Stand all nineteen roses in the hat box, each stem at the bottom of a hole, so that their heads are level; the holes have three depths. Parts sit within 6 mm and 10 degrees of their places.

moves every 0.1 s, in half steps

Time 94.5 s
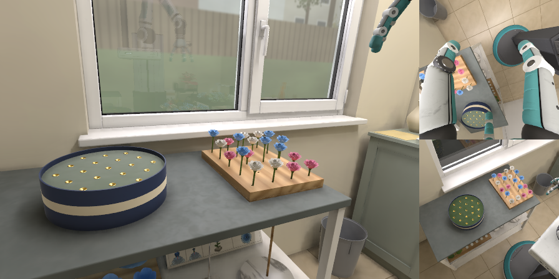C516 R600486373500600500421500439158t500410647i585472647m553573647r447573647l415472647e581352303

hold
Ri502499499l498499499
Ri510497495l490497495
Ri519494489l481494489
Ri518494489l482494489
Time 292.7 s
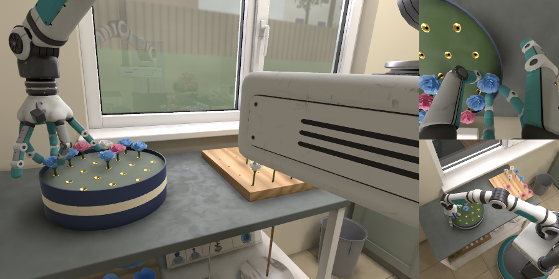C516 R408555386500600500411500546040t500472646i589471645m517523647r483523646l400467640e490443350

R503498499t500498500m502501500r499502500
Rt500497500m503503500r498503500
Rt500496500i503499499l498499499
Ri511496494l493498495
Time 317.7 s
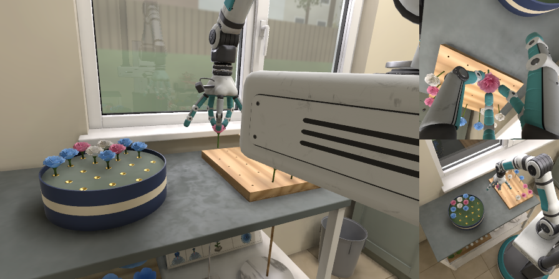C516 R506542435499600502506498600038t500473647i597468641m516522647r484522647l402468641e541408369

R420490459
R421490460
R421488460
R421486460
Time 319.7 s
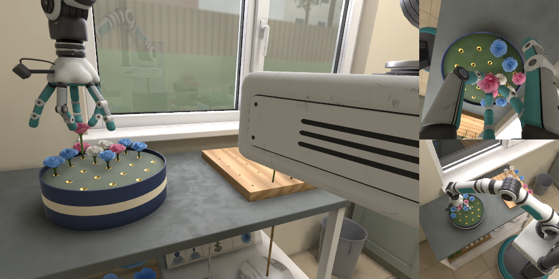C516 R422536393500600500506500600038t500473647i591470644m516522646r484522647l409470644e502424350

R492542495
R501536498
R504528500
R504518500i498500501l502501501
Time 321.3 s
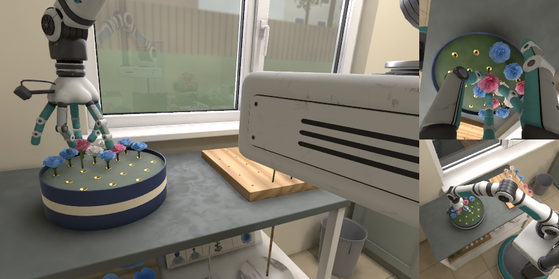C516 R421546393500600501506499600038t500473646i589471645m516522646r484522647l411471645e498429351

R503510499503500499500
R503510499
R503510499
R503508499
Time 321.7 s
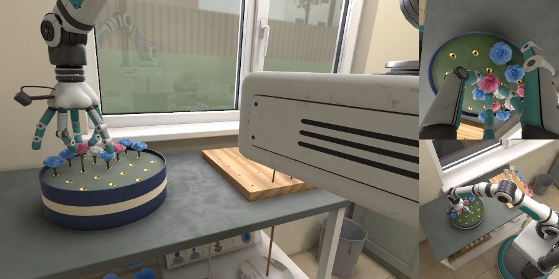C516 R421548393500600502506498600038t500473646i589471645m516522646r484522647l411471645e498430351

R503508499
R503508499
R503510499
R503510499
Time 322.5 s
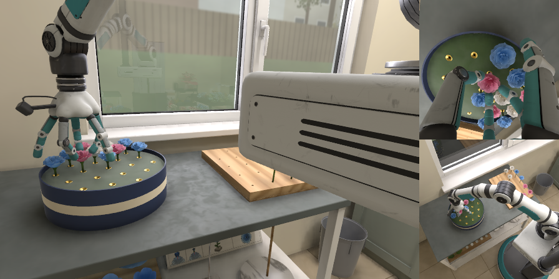C516 R421553393500600502506498600038t500473646i589471645m516522646r484522647l411471645e496433352

R503508499
R503506499m496496497r505495497
R503504499
R503502499
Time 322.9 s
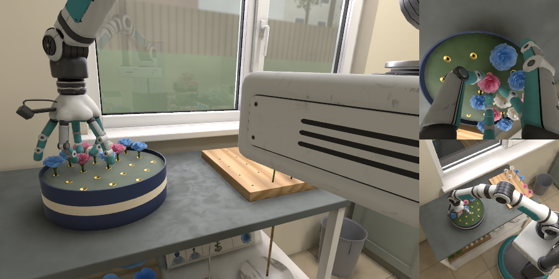C516 R421555393500600502506498600038t500473646i589471645m516522646r484522647l411471645e496434352

R503502499
R503504499
R503498499
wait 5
Rt500505498m496496499r503495498
Rt500502499m498498499r501498499
Rt500499500m500500499r500501500
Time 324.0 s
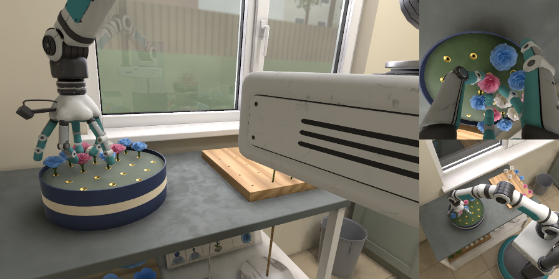C516 R421555393500600502506498600038t500473646i589471645m516522646r484522647l411471645e496434352

Rm501501500
Rr500501500
Rt500499500m501501500
Rt500498500m501502500r498502500
Rt500497500m501502500r498502500
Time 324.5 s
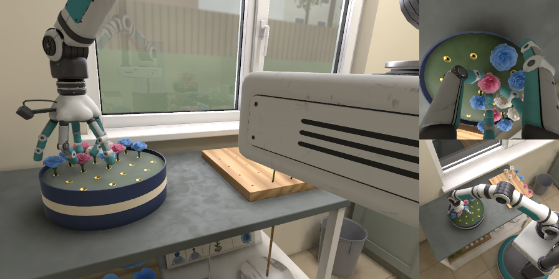C516 R421555393500600502506498600043t500471646i589471645m518524646r483524647l411471645e496434352

Ri503499499r498502500l497499499
Rt500498500i513496492l488496493
Ri513496492l487496492
Ri513496492l484495490
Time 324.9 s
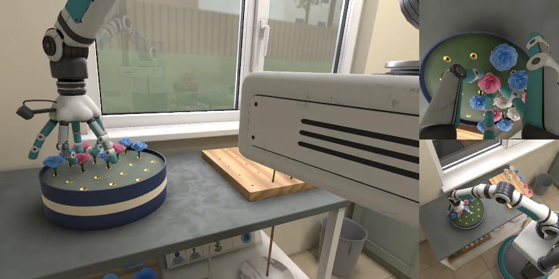C516 R421555393500600502506498600047t500468646i600467639m518525646r482526647l400468639e496434352

Ri512496491l488496492
Ri510497492l490497492
Ri505499496m501500501l495498495
hold
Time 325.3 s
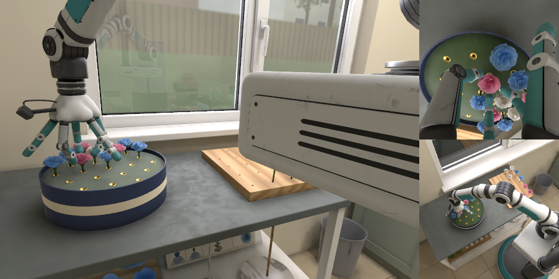C516 R421555393500600502506498600047t500468646i610464632m519526646r481526647l390465632e496434352

R504490500i504499496l496499496
R504480500l498499498
R504470500
R503462499l497499498
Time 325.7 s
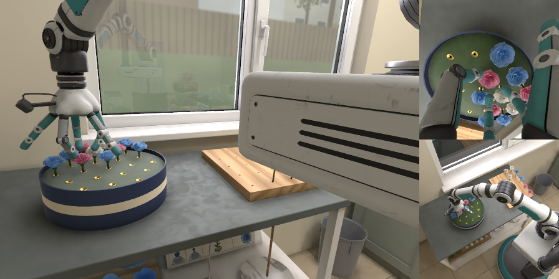C516 R421551393500600502506498600047t500468646i613464629m519526647r481526647l391464632e497432352

R506452499l496499496
R509442501t500499500m500501500l497499497
R528444504t500496500m502504500r497503500
R551454506
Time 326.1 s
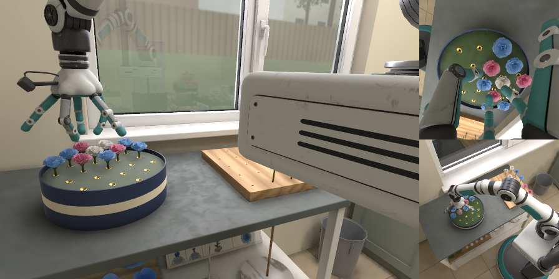C516 R425540393500600502506498600051t500466646i613463629m520527647r480527647l387463629e501424350

R571472511
R586490514499500502500
R590498514
R592500515
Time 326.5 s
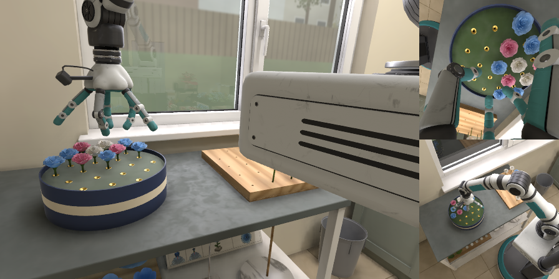C516 R443537396499600502506498600056t500464646i613463629m521529647r479529647l387463629e511414351

R592500515
R594500516
R595498515
R596498516500500500500
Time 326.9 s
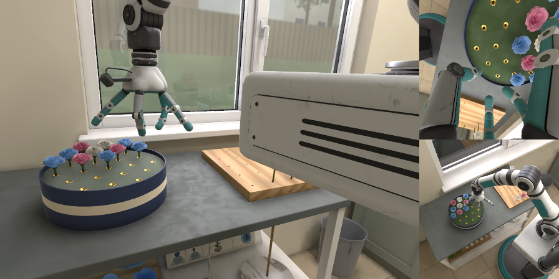C516 R464538400499600502506499600056t500464646i613463629m521529647r479529647l387463629e521407351

R595498515
R593500514
R591500512
R593498514502500501500
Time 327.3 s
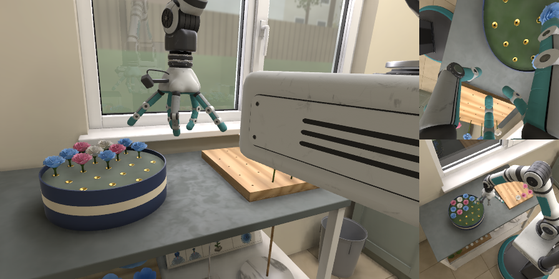C516 R484538403498600502506498600056t500464646i613463629m521529647r479529647l387463629e531401351

R593498514
R594500512
R593500514
R592500515
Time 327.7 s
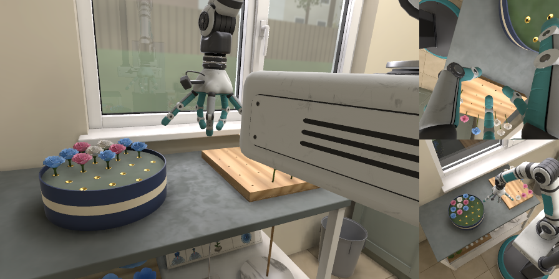C516 R504538407497600502506498600056t500464646i613463629m521529647r479529647l387463629e541397351

R593498514
R594498512
R593498514
R593498514500500500500
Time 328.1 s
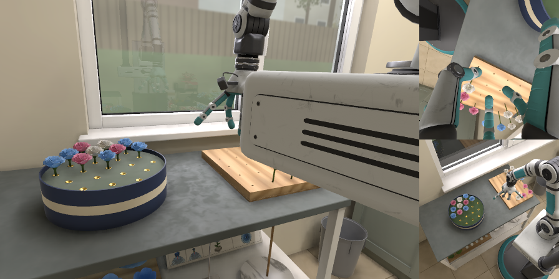C516 R524538410497600502506498600056t500464646i613463629m521529647r479529647l387463629e549395351

R593498514
R596500513
R593506514
R588514515
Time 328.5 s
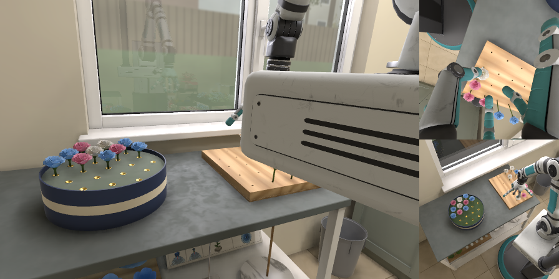C516 R545539413496600502506498600056t500464646i613463629m521529647r479529647l387463629e557394352

R563534513
R532556509
R512564503
R503562502502500501500
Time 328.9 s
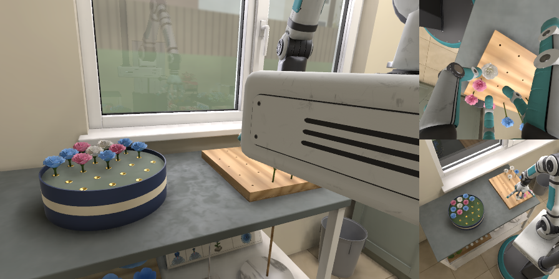C516 R551551415497600502506498600056t500464646i613463629m521529647r479529647l387463629e560399362

R499552502
R498544499
R498534499
R501524498
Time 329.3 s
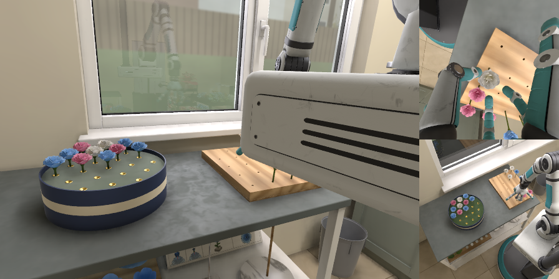C516 R551561415496600502506498600056t500464646i613463629m521529647r479529647l387463629e559405370

R502512497
hold
hold
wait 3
R498498499
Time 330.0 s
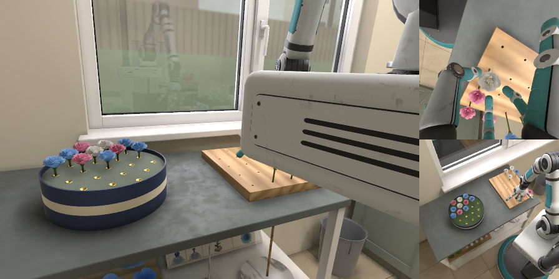C516 R551562415496600502506498600056t500464646i613463629m521529647r479529647l387463629e559406371

hold
hold
hold
R500502496t500502500m498497500r502497500
R499504494t500506500m496494500r504494500
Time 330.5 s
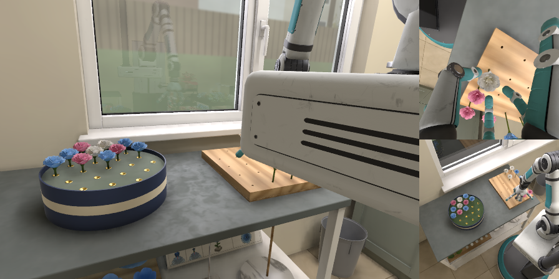C516 R551562415496600502506498600055t500465646i613463629m521529647r479529647l387463629e558406372

Rt500509500m494492500r506492500
Rt500510500m496495499r504495499
Rt500505500m496495499r504495499
Rt500501499m499498499r502498499
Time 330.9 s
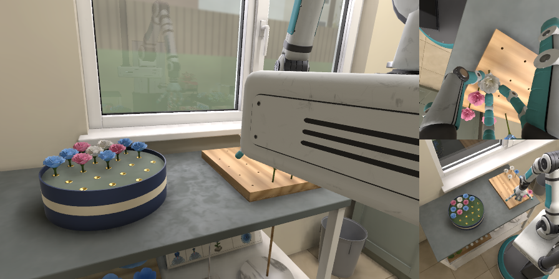C516 R550562415496600502506498600039t500473647i613463629m517523647r483523647l387463629e558407372

Rt500503498i497501503m497495498r503496498l503501502
Rt500506496i494502505m496494497r504495497l506502505
R501496498t500507497i494502505l506502505
R501488498i494502505l506502505
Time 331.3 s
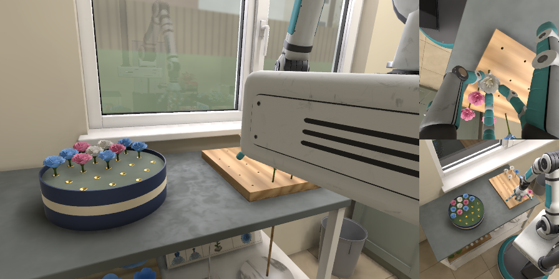C516 R550562415496600502506498600038t500473646i608465633m516522647r484522646l392465633e558406372

R502478497i494502505l506502505
R503466495i494502505l506502505
R503456495i494502504l506502504
R502446497i494502504l506502504
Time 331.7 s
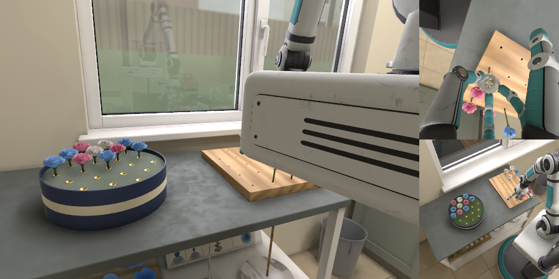C516 R551555414496600503506497600038t500473646i602467638m516522646r484522646l399467638e559402366

R498438496i493502504l507502504
R479436492i493502504l507502504
R457442485498500499500i493502504l507502504
R433462479i494502503m496496498l506502503
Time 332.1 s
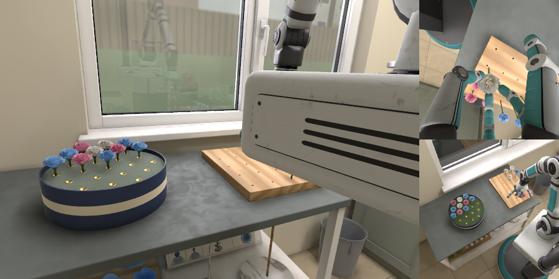C516 R546542412497600503506498600038t500473646i594470643m516522646r484522646l406469643e558395354

R417482478
R408492478498500499500
R406492477
R408494478
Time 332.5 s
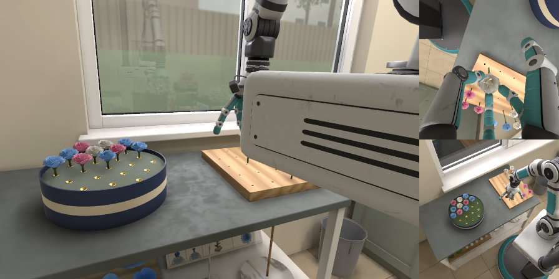C516 R526539407498600502506498600038t500473646i590471645m516522646r484522646l410471645e551395350

R410496479
R410494479
R410492479499500502500
R411492477
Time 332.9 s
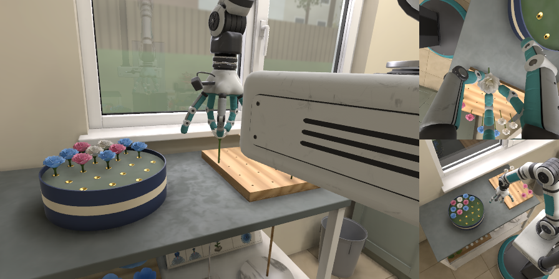C516 R506538403498600502506498600038t500473646i590471645m516522646r484522646l410471645e543396349

R411492477
R412492478498500499500
R412492478
R411490480
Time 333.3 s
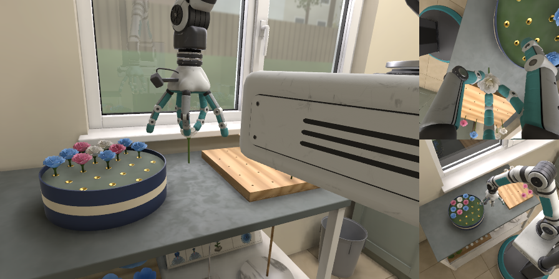C516 R485537398500600501506499600038t500473646i590471645m516522646r484522646l410471645e534399348

R412490478
R413492476
R413494476
R411492477
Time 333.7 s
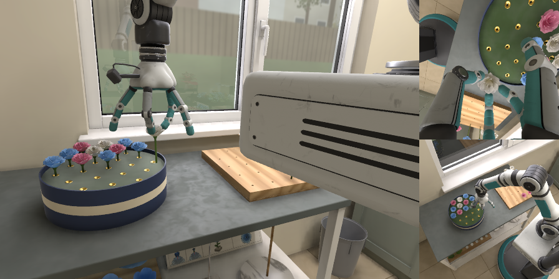C516 R465535393500600501506499600038t500473646i590471645m516522646r484522646l410471645e525403347

R411490477497500501500
R413492476
R417494478
R427494480
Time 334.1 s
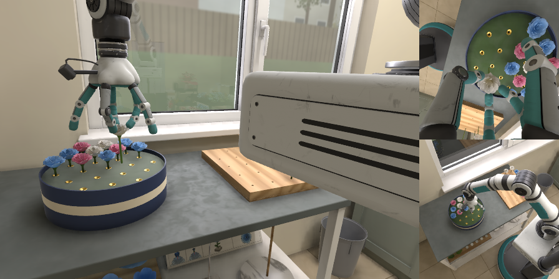C516 R445534387500600500506500600038t500473646i590471645m516522646r484522646l410471645e515409346

R440496483
R455508488
R474522493
R489526498
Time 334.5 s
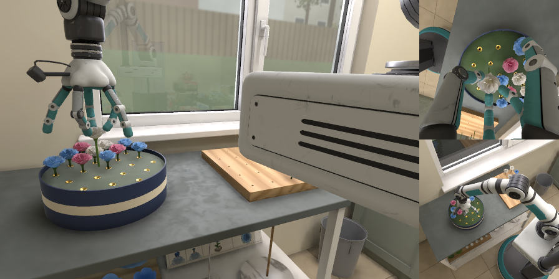C516 R435537385500600500506500600038t500473646i590471645m516522646r484522646l410471645e508414346

R498520499
R503510499500500500500
hold
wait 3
R504496500
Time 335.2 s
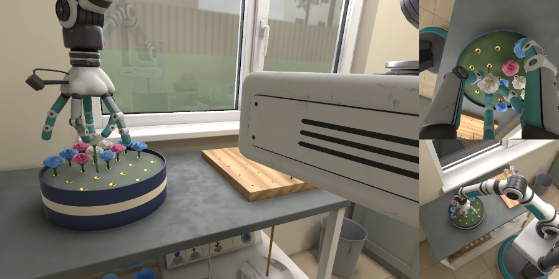C516 R434540385500600500506500600038t500473646i590471645m516522646r484522646l410471645e507416347

R506496501
hold
hold
hold
R501500498t500507497i499500500r503496499
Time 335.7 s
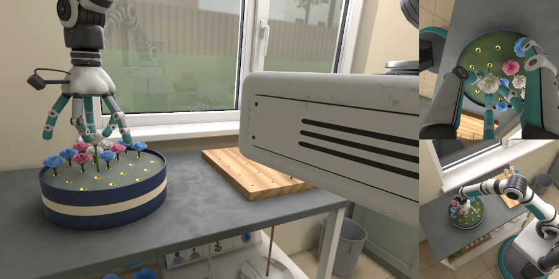C516 R434539385500600500506500600038t500473646i590471645m516522646r484522646l410471645e507416347

R501506498501500503500
R499510497
R499510497
R501510498502500501500
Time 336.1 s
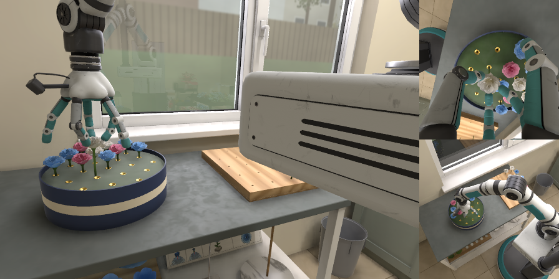C516 R434542385499600500507500600038t500473646i589471645m516522647r483522647l410471645e506416347

R503510499
R503508499
R503508499
R503508499
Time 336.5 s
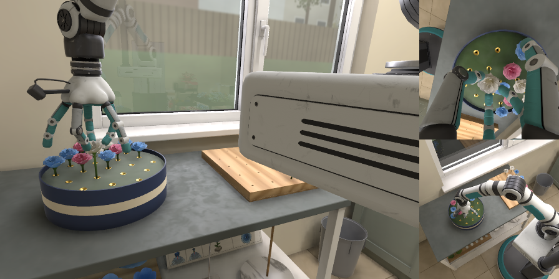C516 R434544385499600501507500600038t500473646i589471645m516522647r483522647l410471645e505417347

R503508499
R503508499
R503510499
R503510499
